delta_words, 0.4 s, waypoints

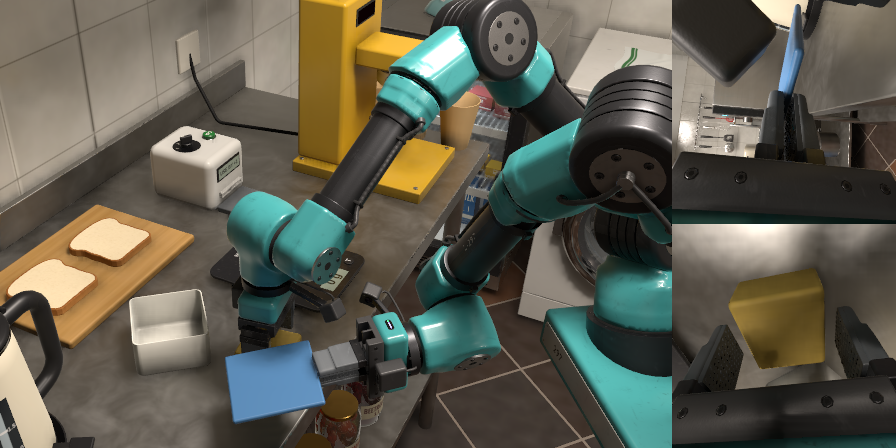R -71 747 826, 0 100 0, -28 0 -96, 84. L 8 689 711, -96 7 -28, 7 100 2, 6. Camera 794, 2 55 83, 100 -3 0

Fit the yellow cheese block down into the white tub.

R left 3 down 17 away 1 tipaway 0 close 1 L right 0 close 5
